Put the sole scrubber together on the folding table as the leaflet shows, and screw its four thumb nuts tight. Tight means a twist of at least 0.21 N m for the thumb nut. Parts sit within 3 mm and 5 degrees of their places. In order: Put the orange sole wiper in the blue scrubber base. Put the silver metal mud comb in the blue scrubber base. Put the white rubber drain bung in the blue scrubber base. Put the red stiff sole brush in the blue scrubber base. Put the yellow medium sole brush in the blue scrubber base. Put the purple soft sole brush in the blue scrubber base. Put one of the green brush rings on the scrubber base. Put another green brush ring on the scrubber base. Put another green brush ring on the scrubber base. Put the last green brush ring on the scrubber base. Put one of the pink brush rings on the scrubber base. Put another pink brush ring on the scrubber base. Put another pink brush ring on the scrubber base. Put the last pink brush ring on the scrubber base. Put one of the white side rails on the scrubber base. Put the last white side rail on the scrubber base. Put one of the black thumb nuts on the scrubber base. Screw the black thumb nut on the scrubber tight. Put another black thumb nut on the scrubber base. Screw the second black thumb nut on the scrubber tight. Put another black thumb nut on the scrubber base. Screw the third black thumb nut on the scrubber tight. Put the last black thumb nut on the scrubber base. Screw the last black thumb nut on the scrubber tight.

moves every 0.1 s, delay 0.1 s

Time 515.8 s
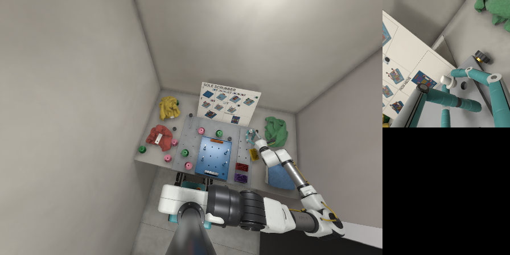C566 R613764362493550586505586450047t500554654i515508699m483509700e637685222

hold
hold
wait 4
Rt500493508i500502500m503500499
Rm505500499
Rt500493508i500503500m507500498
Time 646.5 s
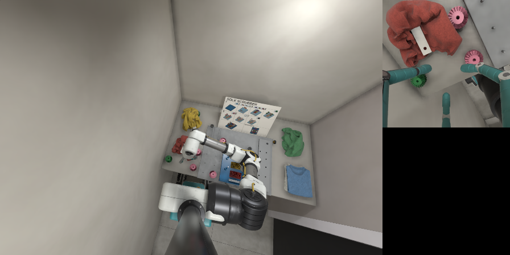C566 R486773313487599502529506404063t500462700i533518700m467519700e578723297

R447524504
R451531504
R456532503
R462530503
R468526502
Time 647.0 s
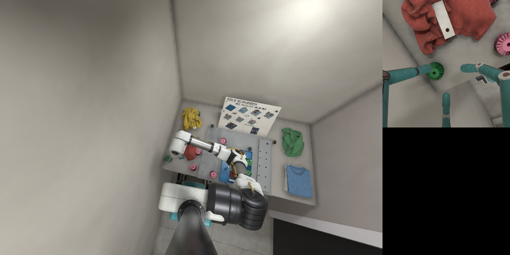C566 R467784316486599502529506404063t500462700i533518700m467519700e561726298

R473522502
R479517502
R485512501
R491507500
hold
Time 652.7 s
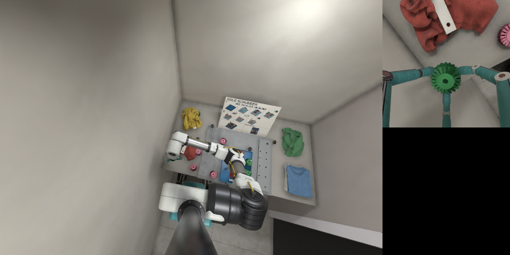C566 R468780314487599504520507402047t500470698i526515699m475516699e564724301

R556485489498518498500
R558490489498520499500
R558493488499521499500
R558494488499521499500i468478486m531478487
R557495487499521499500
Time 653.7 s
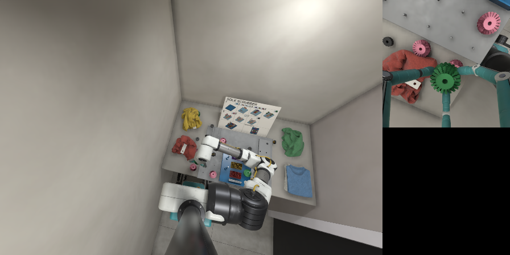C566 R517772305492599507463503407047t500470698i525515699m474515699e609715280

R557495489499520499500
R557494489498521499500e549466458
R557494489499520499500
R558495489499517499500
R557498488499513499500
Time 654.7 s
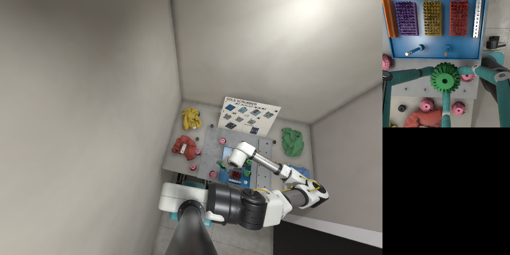C566 R560771297496600506432502427046t500470698i525514699m474515699e638686248

R518501495
hold
R505500498
hold
hold
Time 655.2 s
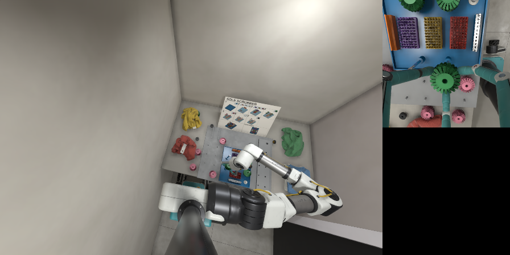C566 R566772295496600506432502427046t500470698i525514699m474515699e640681244

Ri470476487m530477488
hold
R498500499501500500500
R499501499502500500500
R499502499502500501500
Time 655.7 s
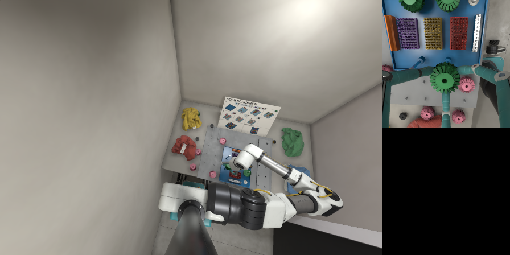C566 R566772295496600507432502427047t500469698i526513699m475514699e640681244

R499504499503500501500
R499505499
R498507499
R499507499
R499507499
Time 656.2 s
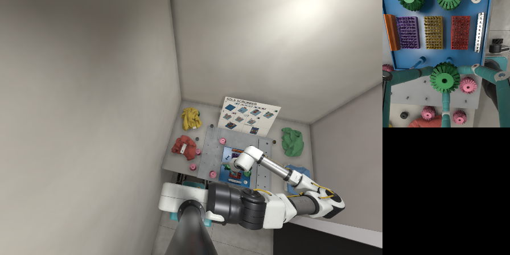C566 R566774295495599510432504427047t500469698i526513699m475514699e641680242

R499505499
hold
Rm528477488
hold
hold
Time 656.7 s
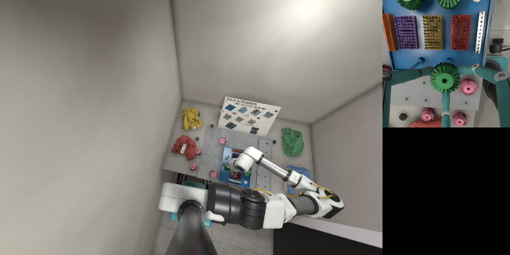C566 R566776295495599510432504427047t500469698i525513699m474514699e640681242

R499503500
R499508500
R499514499
R499518499
R499522499
R498524499
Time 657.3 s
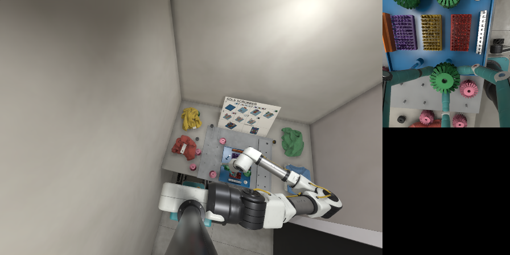C566 R566780295495599510432504427047t500469698i525514699m474514699e640683242

R498524499
R499522500
R499518500
R499514499
R499510500
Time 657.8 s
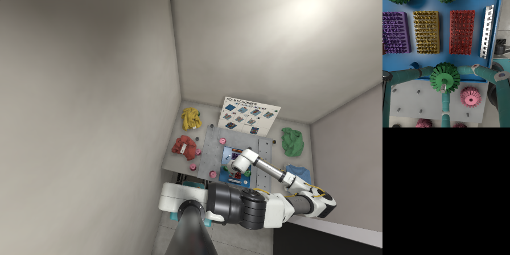C566 R566789295495599509432503427047t500469698i525513699m474514699e638687242

R499508500
hold
hold
hold
hold
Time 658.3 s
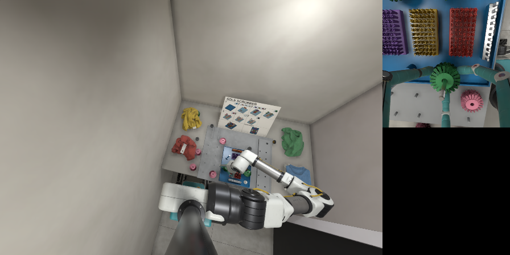C566 R566793296495599510432504427047t500469698i526514699m474514699e637689242

Rt500513497i485488495m514488495
Rt500501500i500500501m500500501
Rt500499500i501500500m499500500
Rt500499500i501500500m499501500
Rt500498500i501500499m499500499
Rt500498500i502500500m498500500
Rt500495500i506503500m495502500
Rm495503500
Rt500498501i503503500m497503500
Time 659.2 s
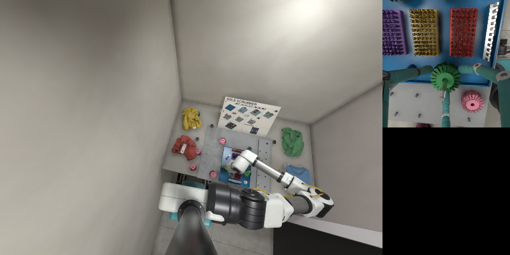C566 R566793296495599510432504427058t500463699i531517699m469517699e637689242

Rt500500501
hold
hold
R499490499
R499480499
R500467499
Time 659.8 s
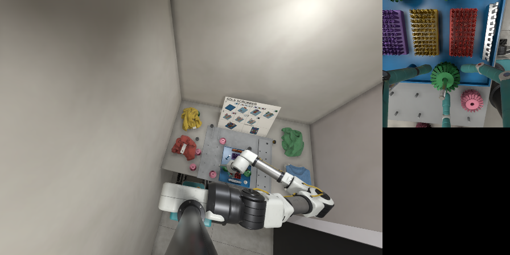C566 R566790295495599510432504427062t500462700i533519699m467519699e638688242

R499459499
R497451504
R493448511
R486456524
R480468536
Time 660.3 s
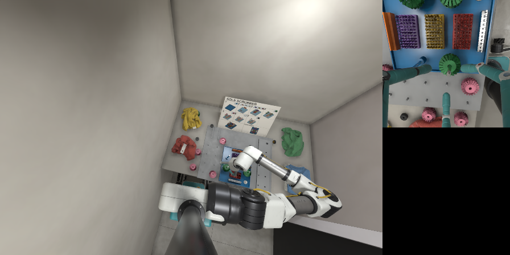C566 R565773299495599510432504427062t500462700i533519699m467519699e640683244

R475481547500499500500
R473490552501498499500
R473497553501497499500
R475501553501496499500
R476504553501495499500
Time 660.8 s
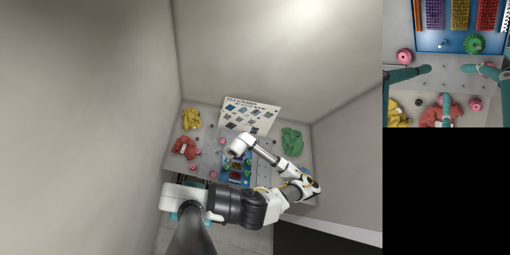C566 R555768319495599510434504425062t500462700i532519699m467519699e631697262

R476506554501494499500
R476506554502494499500e474514541
R476506555502494499500
R477505556502494499500
R477505556502494499500
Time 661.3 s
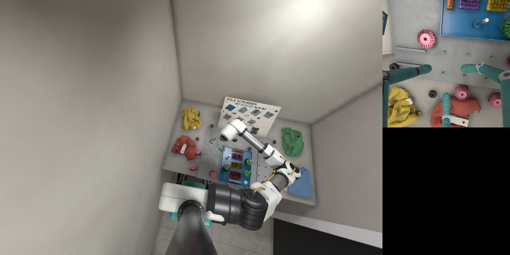C566 R547771341495599511440506420062t500462700i532519699m467519699e619704280

R478505555501494500500
R479506554501494500500
R480505551502495500500
R481504546502495499500
R482503538502496499500
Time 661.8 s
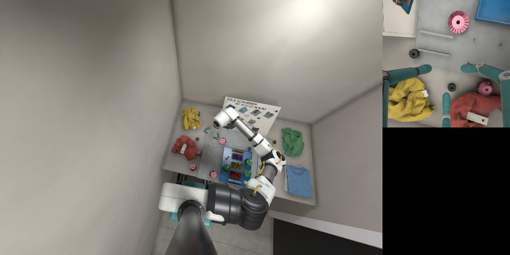C566 R539774363495599511447507415062t500462700i532519699m467519699e607705294

R485502531
R488502524501497500500
R491501518501498500500
R494500510
R496499505
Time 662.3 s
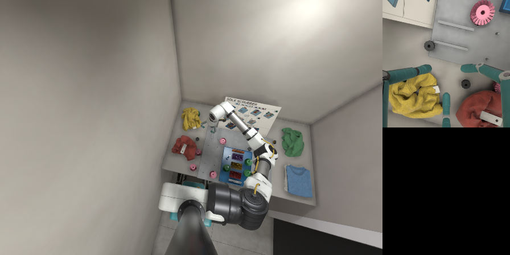C566 R535775372495599512450507414062t500462700i532519699m467519699e600705300

hold
hold
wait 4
Re502503500
hold
R499498499e503507502
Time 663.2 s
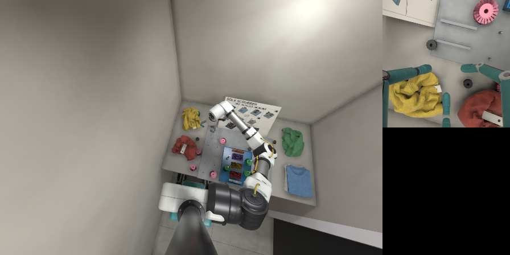C566 R535774373495599512450508414062t500462700i532519699m467519699e600705301

Re503508502
Re503510503
Re503511503
Re503512504
Re503514504
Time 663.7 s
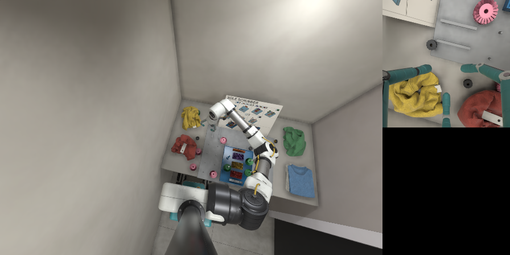C566 R535769373495599512450508414062t500462700i532519699m467519699e600702302

Re503515505
R499498499e503516505
Re503516505
Re503516506
Re502517506
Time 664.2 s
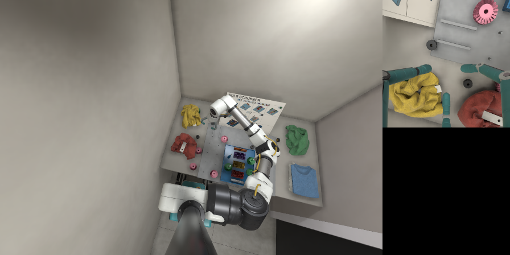C566 R535759373495599512450508414062t500462700i532519699m467519699e601699303

Re502517507
Re502517507
Re502517507
Re502517507
Re502517508
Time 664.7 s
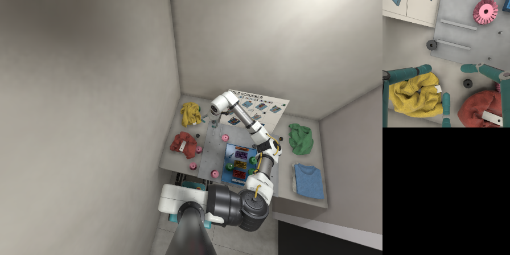C566 R534748371495599512450508414062t500462700i532519699m467519699e602695304

Re502517509
Re501518509
Re501518509
Re501518509
Re501517510
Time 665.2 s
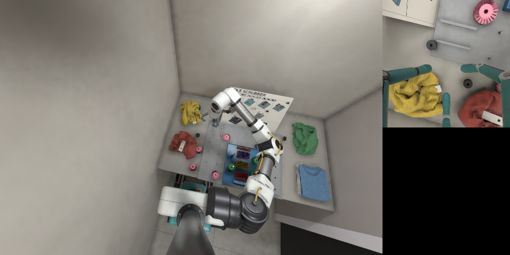C566 R534735367495599512450508414062t500462700i532519699m467519699e602691305

Re501518510
Re501518511
Re501519511
Re501518511
Re500516510
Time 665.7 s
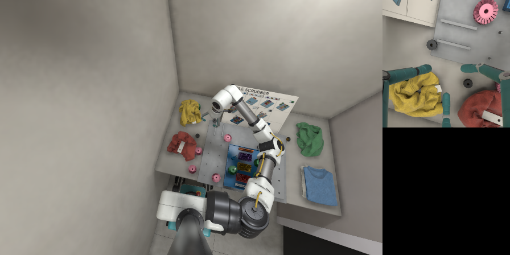C566 R533725362495599512450508414062t500462700i532519699m467519699e601686303

Re500513509
R499500499e501511507
Re501509506
hold
Re500506504
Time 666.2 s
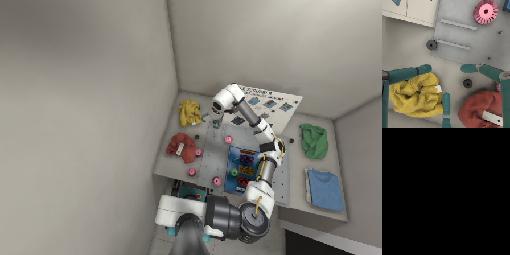C566 R532717356495599512450508414062t500462700i532519699m467519699e600684301

hold
R498500499
hold
hold
hold
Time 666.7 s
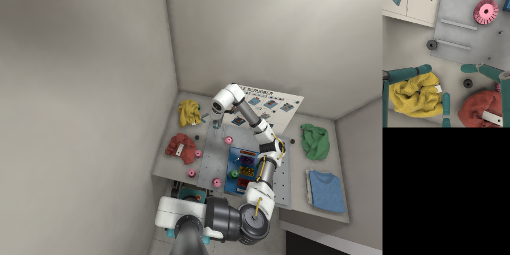C566 R532715355495599512450508414062t500462700i532519699m467519699e599683301

hold
R498502506501500500500e504496501
R497504514501499501500e506490502
R496506524502499503500e508482503
R495507532502498504500e507477503
R495509539503498505500e504479503
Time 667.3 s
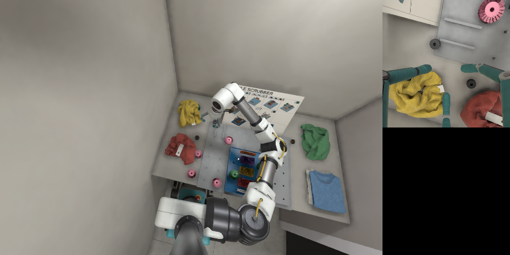C566 R531716359493599513451508413062t500462700i532519699m467519699e601678302

R495511543504498505500
R494513546504498506500
R493515547505498506500
R493518546504498506500
R493522543504497506500
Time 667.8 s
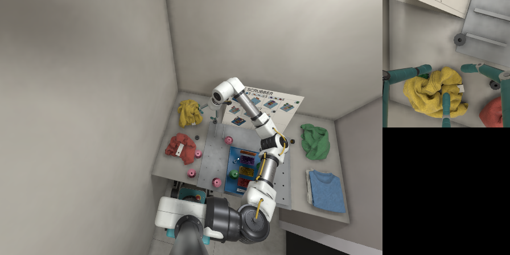C566 R528722378485597517453508412062t500462700i532519699m467519699e597676305

R494524538504497506500
R495524532504497506500
R496521526504497505500
R496518521503498504500
R497514516502498503500
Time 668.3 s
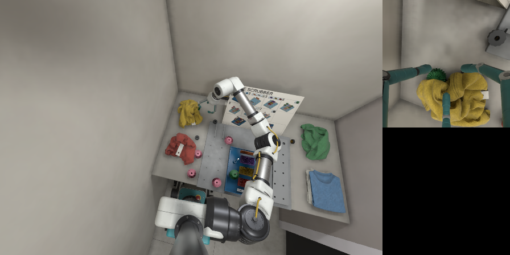C566 R526731393477595520456508410062t500462700i532519699m467519699e592680307

R498511512502499502500
R498506507
R498503503501500501500
hold
hold
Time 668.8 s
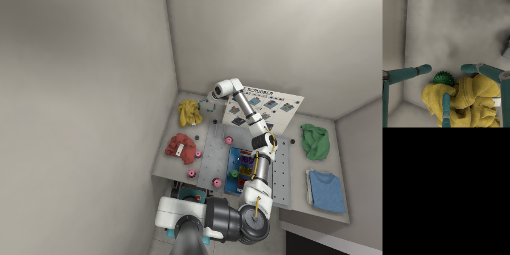C566 R525735397474594521457508410062t500462700i532519699m467519699e590681307

hold
R499498499
hold
R499497499
R499497499
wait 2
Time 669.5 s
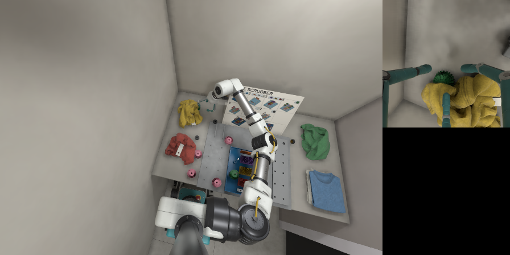C566 R525735397474594521457508410062t500462700i532519699m467519699e590681307

hold
Rt500491500i508505500m484509501
hold
Rm484509500
Rm487507500
Rt500499500m489506500
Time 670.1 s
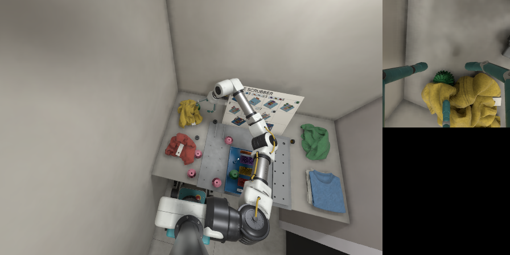C566 R525735397474594521457508410089t500454700i540523699m449530700e590681307

Rm492505500
Rm493504500
Rm495503501
Rm495503501
Rm495503501
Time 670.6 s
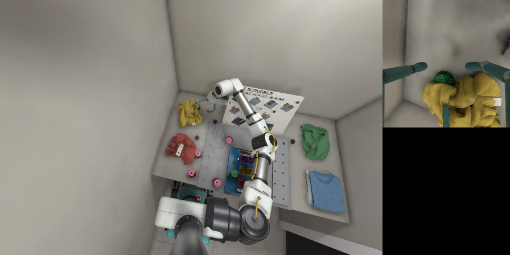C566 R525735397474594521457508410098t500453700i540523699m437536701e590681307

Rm494503500
Rm494503500
Rm494503500
Rm495503500
Rm495503500
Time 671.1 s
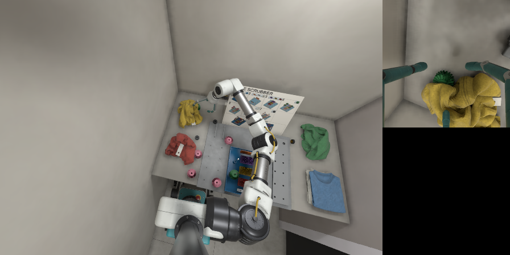C566 R525735397474594521457508410105t500453700i540523699m427542701e590681307

Rm494503499
R499499499m494503499
Rm494504499
Rm495503499
Rm496503499
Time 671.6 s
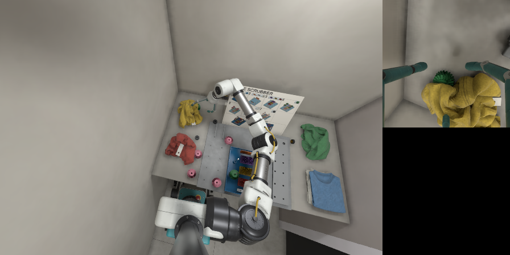C566 R525735397474594521457508410112t500453700i540523699m419546700e590681307

hold
Rm499501500
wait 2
R495503501498501501500
R491507503495503503500
R485513507492506505500
R482516509489508507500
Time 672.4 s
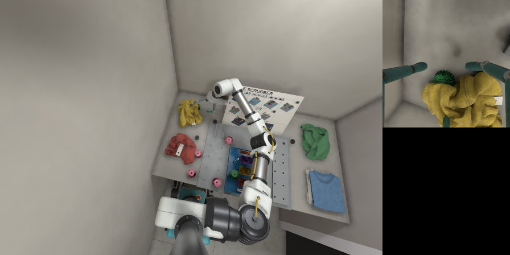C566 R523737398472594518455503411114t500453700i540523699m416548700e587682308

R477519510488509508500
R474520510488510508500
R472517508491508506500
R472512506494505504500
R474507503
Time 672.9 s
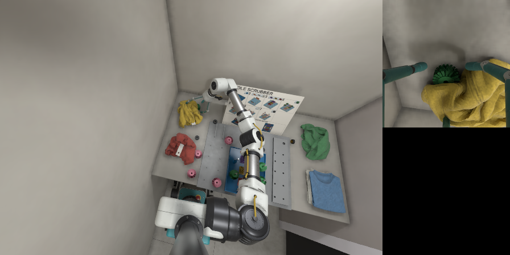C566 R514744400464593508446486417114t500453700i540523699m417548700e576682313

R477504501
R482502500
R486501500
hold
hold
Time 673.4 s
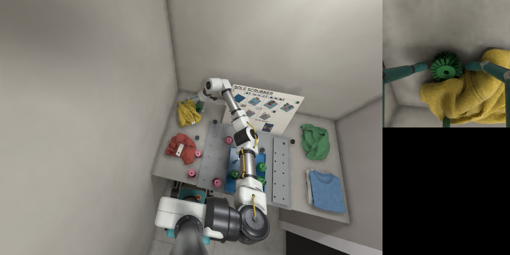C566 R506746401463593507445484418114t500453700i540523699m417548700e569682315

hold
hold
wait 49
Rt500502500i498499500
Rt500513500i489493500
hold
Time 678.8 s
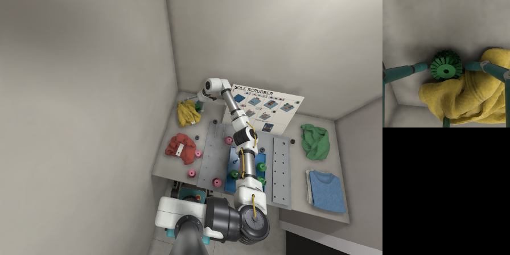C566 R506746401463593507445484418109t500457700i538522699m417548700e568682315

Rt500512500i489494500
Rt500511500i490494500
Rt500512500i490493500
Rt500510500
Rt500507499i492490499
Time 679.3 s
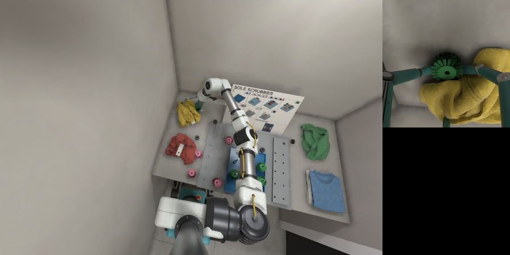C566 R506746402463593507445484418097t500468701i529521701m417548700e568682315

Ri492489498
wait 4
R502499498
R505499497
R510498496
R513497495
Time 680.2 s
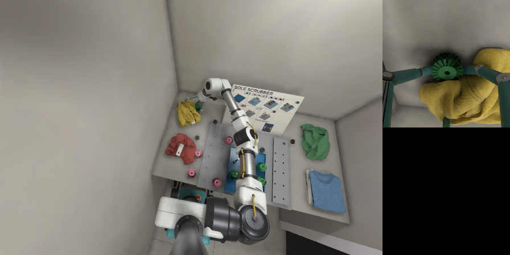C566 R507746401463593507445484418097t500468701i529521701m417548700e570683314

R515496495
R515496495
R513496495
R512497496
R509497496
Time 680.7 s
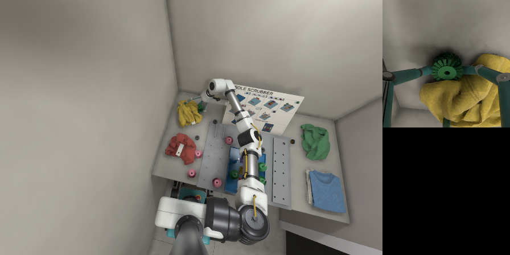C566 R512745400463593507445484418097t500468701i529521701m417548700e574683313

R506497497
R504498498
hold
hold
hold
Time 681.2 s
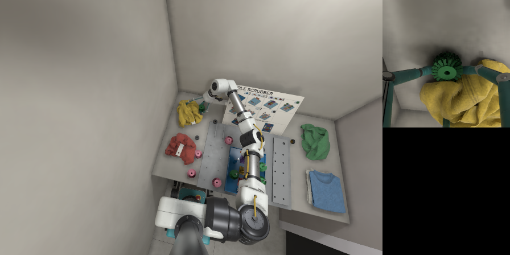C566 R515745399463593507445484418097t500468701i529521701m417548700e577683312

hold
R498495498
R498491498500500499500
R498485497500500498500
R498481496500500497500
R497477496499500496500
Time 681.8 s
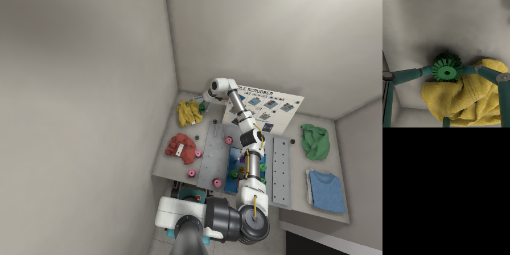C566 R515741398465593507445485418097t500468701i529521701m417548700e577682312

R496475495499500496500
R496474496499500496500
R496473496499500496500
R497475497
R497476498499500497500
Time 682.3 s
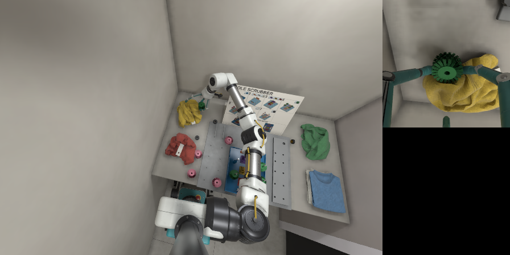C566 R514732397470595506444487418097t500468701i529521701m417548700e576676315

R497480498499500497500
R497482498
R497486498500500498500
R498490498
R498493498500500499500
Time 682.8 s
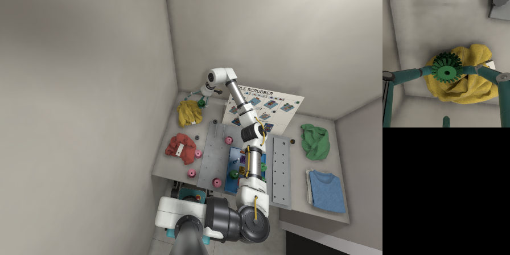C566 R514726397472596505444488418097t500468701i529521701m417548700e575672316

hold
hold
hold
hold
R500493494
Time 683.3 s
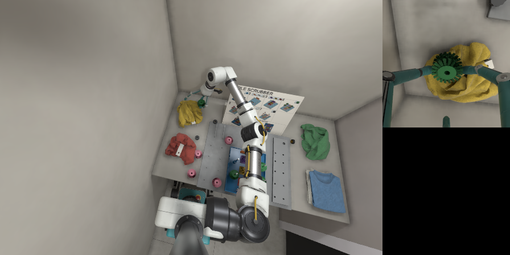C566 R514725397473596505443488418097t500468701i529521701m417548700e575671316

R502487488
R504478481
R506472476
R510469469500499500500
R514470463500497500500e529503488
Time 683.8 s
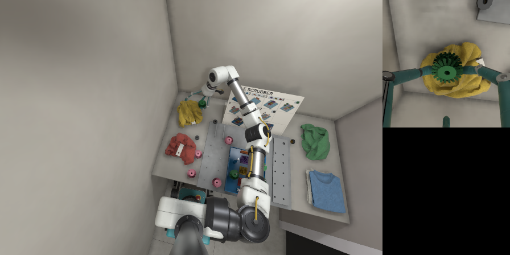C566 R515718391473596505443489418097t500468701i529521701m417548700e580671315

R519477458499495501500
R522486455499494501500
R524491454499493502500
R524494453499492502500
R524494452499492502500
